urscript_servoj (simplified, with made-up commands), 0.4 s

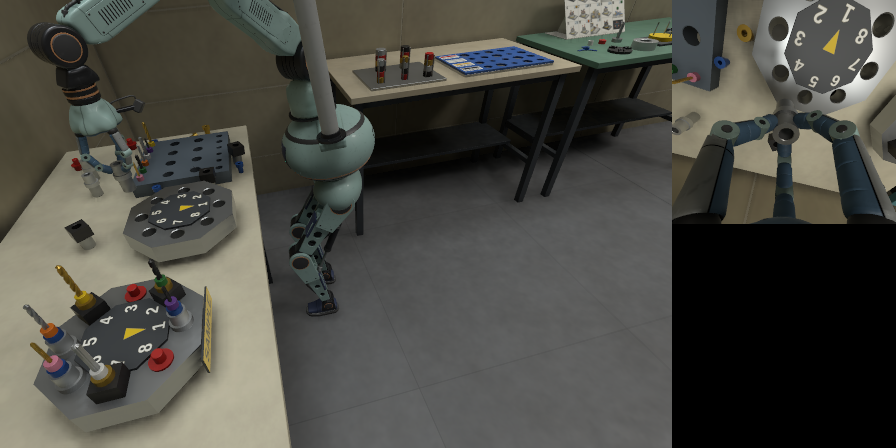R joints -47 36 70 -6 69 -42, 409 435 1050, 0 -1 -100, -1 100 -1, 22, tips 0 -16 145, 17 10 146, -17 11 146. Torso joints 287. Base. Camera -53 1188 1437, -3 -77 -63, -100 8 -5
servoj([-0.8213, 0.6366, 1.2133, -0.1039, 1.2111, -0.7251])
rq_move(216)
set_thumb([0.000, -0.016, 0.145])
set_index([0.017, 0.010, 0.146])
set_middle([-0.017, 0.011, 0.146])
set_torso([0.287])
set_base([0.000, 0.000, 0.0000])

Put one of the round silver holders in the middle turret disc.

servoj([-0.8822, 0.7225, 1.1812, -0.1066, 1.1596, -0.6588])
rq_move(242)
set_thumb([0.000, 0.009, 0.130])
set_index([-0.015, -0.007, 0.122])
set_middle([0.015, -0.007, 0.122])
